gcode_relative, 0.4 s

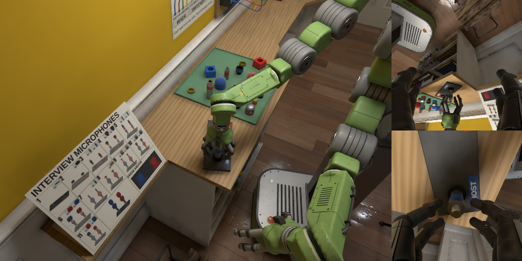R 473 188 76, 0 1 -100, -100 3 0, 44, tips 19 -30 147, 18 30 147, -18 30 147, -18 -30 147. L 304 503 181, 26 -43 -87, 85 52 0, 126, tips 18 74 147, 18 -74 147, -18 -74 147, -18 74 147. Base. Camera 435 830 946, 12 -64 -76, -98 -20 0

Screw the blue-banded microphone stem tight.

T1 G91 G1 X-11.9 Y-5.3 Z0.6 A0.0 B0.1 C41.5 S43.2
